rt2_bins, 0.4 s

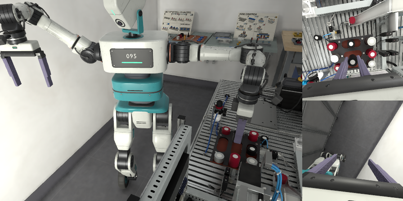R 386 -355 363, 0 0 -100, 0 -100 0, 128. L 426 458 167, 0 0 -100, 95 -32 0, 34. Base. Camera 1064 218 716, -84 -12 -52, -12 99 -4

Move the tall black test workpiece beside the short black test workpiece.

0 128 128 128 128 128 128 0 129 131 126 128 128 128 208 128 128 128
